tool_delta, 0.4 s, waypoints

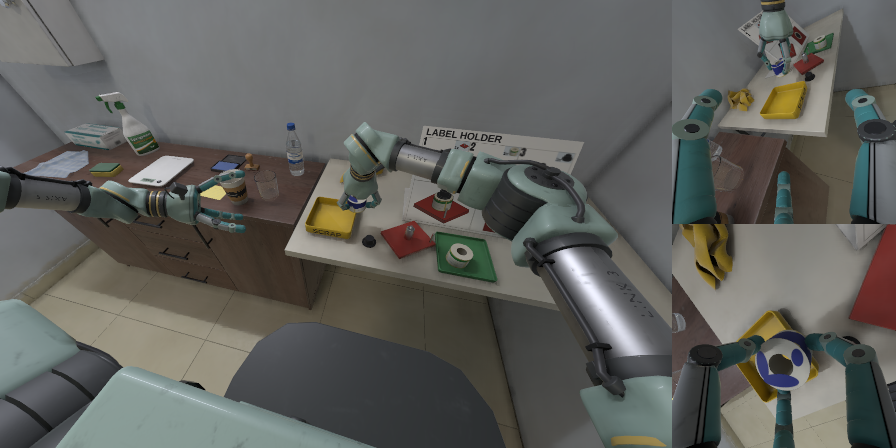R 64 434 521, 1 91 41, 8 41 -91, 53, tips 0 -33 145, 31 17 146, -31 18 146. L -249 386 434, 91 30 29, 31 -1 -95, 142, tips 0 82 147, 71 -41 147, -71 -41 147. Base. Camera 546, 0 72 69, 100 0 0

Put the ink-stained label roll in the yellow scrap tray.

R421482526497485474485t500509498i485494496m515493495 L500500500500500500500 B500500500
